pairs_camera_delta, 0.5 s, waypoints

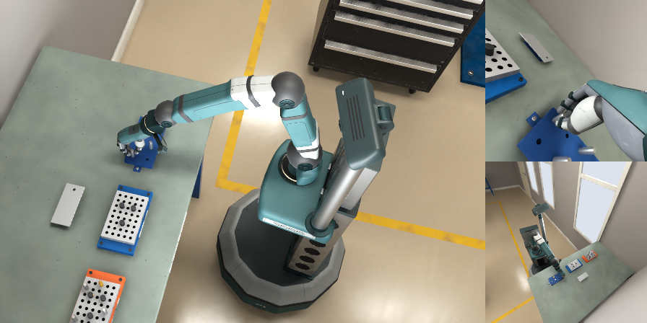R -351 -34 1738, -11 48 87, -99 -8 -8, 7, tips 15 35 124, 24 57 126, 6 57 125. Base. Camera 2451, 10 -48 -87

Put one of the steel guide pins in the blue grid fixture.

position x=+0 y=+0 z=+0 grip=-7 thumb thumb_x=+1 thumb_y=+5 thumb_z=-2 index index_x=-1 index_y=-3 index_z=+0 middle middle_x=+0 middle_y=-3 middle_z=-1
